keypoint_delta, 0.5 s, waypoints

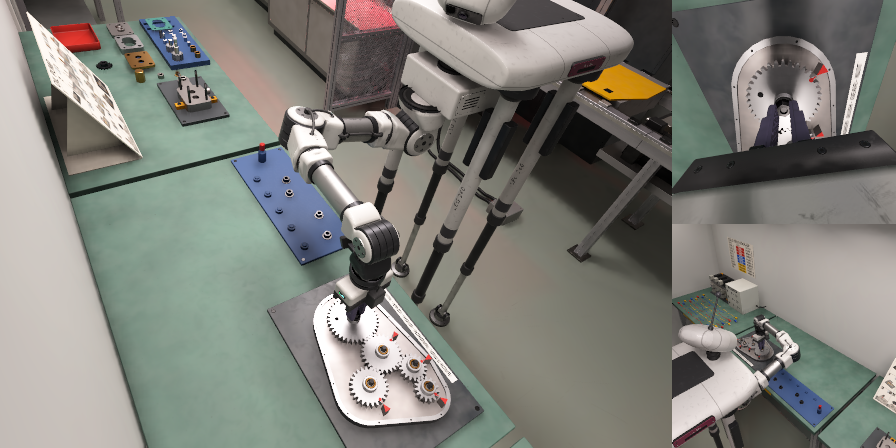R 141 765 484, 1 100 0, 78 -1 63, 16. Base. Camera 832, 9 72 69, 99 -13 0

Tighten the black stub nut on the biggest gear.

R500499501510500533489500467 B500500500
